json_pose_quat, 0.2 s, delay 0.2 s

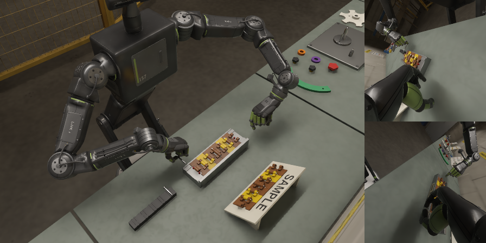R 344 -97 48, 25 1 -97, 0 100 1, 0, tips 18 37 105, 19 56 107, 6 45 62, -10 42 56, -22 42 51. L 468 270 50, 23 -11 -97, 43 90 0, 32, tips 15 -14 124, 15 -79 125, 7 -43 74, -10 -40 66, -21 -40 59. Base. Camera 872 -555 1066, -49 45 -75, 70 72 -3
{"right": {"position": [0.344, -0.097, 0.048], "rotation": [0.125, 0.001, 0.992, 0.005], "gripper": 0.000, "thumb": [0.018, 0.037, 0.105], "index": [0.019, 0.056, 0.107], "middle": [0.006, 0.045, 0.062], "ring": [-0.010, 0.042, 0.056], "little": [-0.022, 0.042, 0.051]}, "left": {"position": [0.468, 0.270, 0.050], "rotation": [0.127, 0.218, 0.967, -0.030], "gripper": 0.032, "thumb": [0.015, -0.014, 0.124], "index": [0.015, -0.079, 0.125], "middle": [0.007, -0.043, 0.074], "ring": [-0.010, -0.040, 0.066], "little": [-0.021, -0.040, 0.059]}, "base": [0.000, 0.000, 0.000]}

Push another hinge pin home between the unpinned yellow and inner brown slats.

{"right": {"position": [0.348, -0.022, 0.042], "rotation": [0.127, 0.000, 0.992, -0.001], "thumb": [0.019, 0.042, 0.102], "index": [0.020, 0.051, 0.104]}, "left": {"index": [0.015, -0.080, 0.125], "ring": [-0.010, -0.040, 0.065], "little": [-0.021, -0.039, 0.059]}}
